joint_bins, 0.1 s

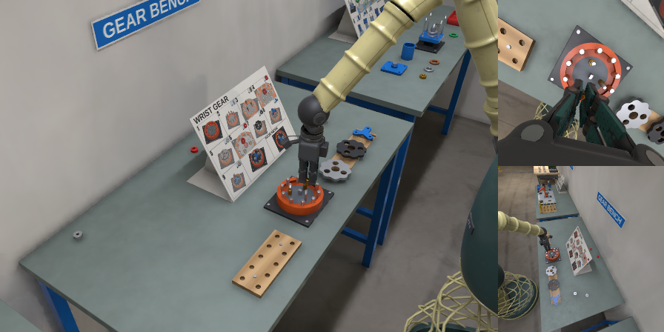R joints 152 6 18 116 -21 -41 34, 642 -116 122, 0 -1 -100, -8 -100 1, 7. Torso joints 554. Base. Camera 569 972 1019, 18 -76 -62, -98 -22 -1

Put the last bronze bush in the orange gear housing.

127 128 128 128 128 130 128 14 128 128 128 128
